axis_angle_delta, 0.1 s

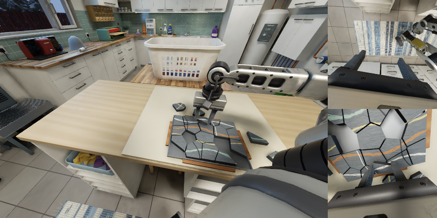R 330 -365 65, 0 1 -100, 70 72 0, 49. L 289 341 115, 1 -1 -100, -77 -64 0, 92. Base. Head -29 40. Camera 114 -42 412, 67 -37 -64, -49 -87 0

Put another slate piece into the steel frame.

right position: -0.2 -2.0 -0.1; rotation: -0.03 -0.05 1.00 9.5; gripper: 3.7
left position: 0.0 0.0 0.0
base: 0.0 0.0 0.0
